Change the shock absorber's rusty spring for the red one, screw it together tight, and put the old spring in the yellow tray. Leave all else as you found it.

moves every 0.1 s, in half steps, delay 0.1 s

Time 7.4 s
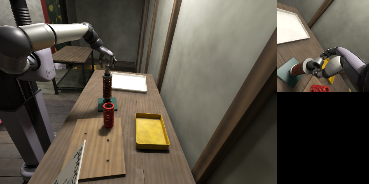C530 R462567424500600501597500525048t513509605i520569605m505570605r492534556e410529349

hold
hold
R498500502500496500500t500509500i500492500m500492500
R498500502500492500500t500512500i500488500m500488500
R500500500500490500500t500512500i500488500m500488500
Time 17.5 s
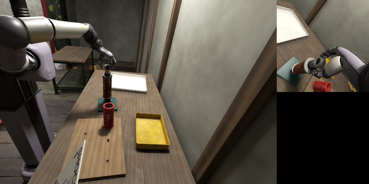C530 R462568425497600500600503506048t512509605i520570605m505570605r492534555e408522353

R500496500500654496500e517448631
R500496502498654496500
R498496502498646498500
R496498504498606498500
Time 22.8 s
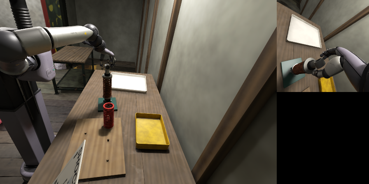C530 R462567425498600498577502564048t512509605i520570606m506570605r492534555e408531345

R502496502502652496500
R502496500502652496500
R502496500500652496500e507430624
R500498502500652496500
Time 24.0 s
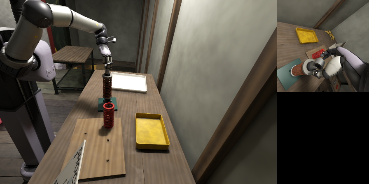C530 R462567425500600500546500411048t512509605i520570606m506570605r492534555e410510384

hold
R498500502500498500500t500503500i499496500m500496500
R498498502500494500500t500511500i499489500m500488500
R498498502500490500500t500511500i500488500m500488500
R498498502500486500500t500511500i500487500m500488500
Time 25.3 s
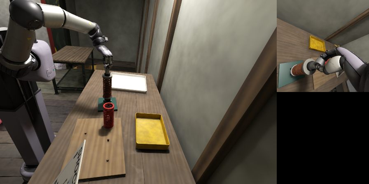C530 R462567425499600500584501446011t513528604i520552605m505551605r492534554e408511374

R498496502502358500500t501514495r500500498e491566376
R496496502502356500500t501515495r500500498
R496498502502356498500t501517494i498490497m499491496r500500498
R496498502500356498500t501518494i498489497m499490496r500500498e511590423
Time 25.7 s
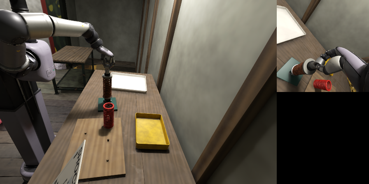C530 R462567425498600500598502518011t513528604i520552605m506551605r492534551e406519355

R496498502500358498500t501519492i498488496m499489495r500500498
R498498500502356498500t501519493r500501498
R498498500502356500500
R498498500502356500500e558562522
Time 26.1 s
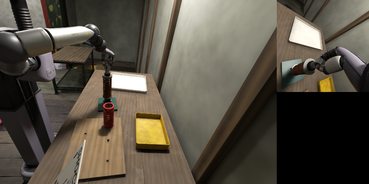C530 R463567425499600499558502581011t513528604i520552606m505551605r492534549e409532345

R498498500502354500500r500501499
R498498500502354502500
R498498500502360502500
R498498500502396502500
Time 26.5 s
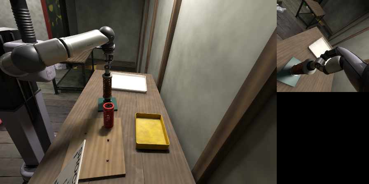C530 R463567425501600499485502599010t513528604i520552606m505551605r492535548e418540350

hold
R498498500500472502500
hold
Rt499518493r500501499
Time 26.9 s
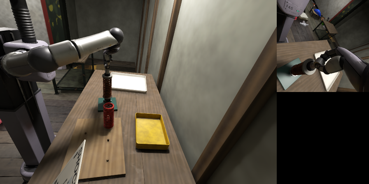C530 R463567425501600501452500588010t514529604i520552606m505551605r492535548e424542358

hold
Rt499514495i499491497m500492497
R498498500498504500500t500505499i500497499m500497499
R498498500498510500500t500499500i500501500m500501500r500499501
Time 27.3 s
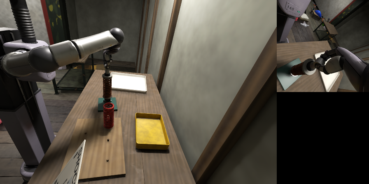C530 R463567425500600501451500587011t513528604i520552606m505551605r492536547e424542358

R498498500498514502500t500498500i500502500m500502500
R498498500498520502500t500497500i499503500m500503500
R500498500498540502500t501496500i500504500m500503500e484500473
R498500502498566500500t500488500i500511499m500512499r500499503
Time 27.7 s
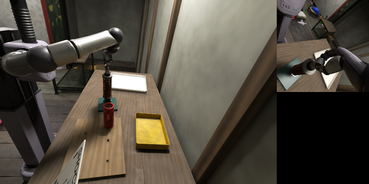C530 R463567425500600500458500591017t513526604i520555606m505555606r492535548e423542357

R498500502498600500500t500484500i500514500m500518499r500499505
R496498502498624500500t499487500r500498505e439474436
R496496502500640500500i500506500m500506500r500499505
R496496504502648498500m500499500r500500503
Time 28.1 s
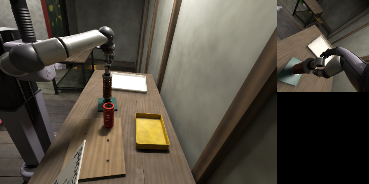C530 R463567425499600498510502599047t513511605i520569606m505572605r492534553e417540349

R496498504504650498500e441436486
R496498504504652498500
R498498504504652498500r500500501e469416540
R500496504504654496500
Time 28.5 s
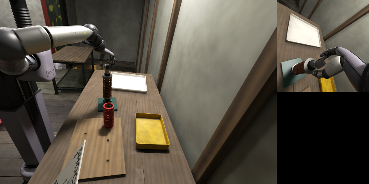C530 R462568425498600498579503562048t512509604i520570605m505570605r492534555e408530346

R502496504502654496500e493410595
R502496502500654496500
R500496502500656496500e509432632
R500496502498656496500
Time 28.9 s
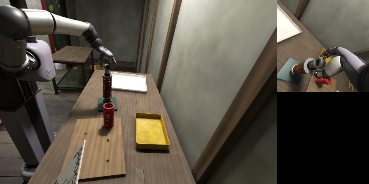C530 R462567425498600501599502485048t512509604i520570605m505570605r492534556e406516358

R498498502498654496500
R498498502498646498500e525486629
R496498504498608498500
hold
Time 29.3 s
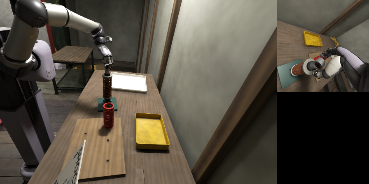C530 R462567425500600501557501418048t512509604i520570605m505570605r492534556e408509379

hold
R498498500
hold
hold
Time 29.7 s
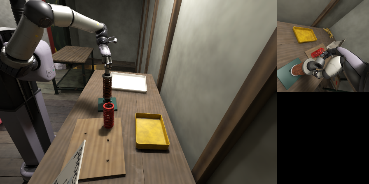C530 R462567425500600501541500409048t512509604i520570605m505570605r492534556e410510386

R498498502500496500500t500504500i500496500m500496500
R498498502500490500500t500512500i500488500m500488500
R498498502500486500500t500512500i500488500m500488500
R498498500500484500500t500511500i500487500m500488500
R498498500500482500500t500510500i500493500m500489500
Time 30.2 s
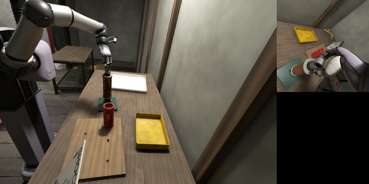C530 R462567426500600500544500410030t512518605i520560606m505560605r492534556e410510385

R500498500500474500500t500509500i500494500m500495500
R500498500500450500500t500503500i500498500m500496500e491502457
R498498502500424500500i499497499m500498499
R498500502500394500500t501508497i499494498m500495498r500500499e485516403
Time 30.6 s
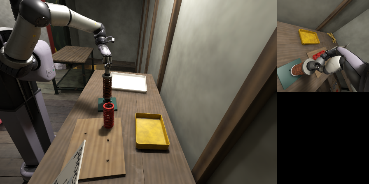C530 R462567425500600500556500417015t513526605i520554606m505553606r492534556e409509382

R498500502502374500500t501517494i499490497m500492496r500500497
R498498502502360500500t501518493m500492496
R496498502500356498500i499491497m499492497e489564370
R496498502500354498500i498490497m499491497r500500498
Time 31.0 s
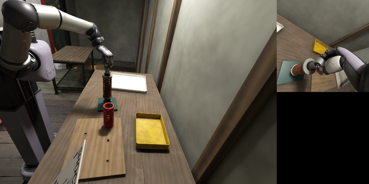C530 R462567425498600501594502465011t513528604i520552605m506551605r492534553e406512366

R496498502500354498500t501518493i498489496m499490496r500500498
R496498502500352498500m500489495r500500498e510592415
R496498502502352498500r500500498
R496498500502352500500r500500498
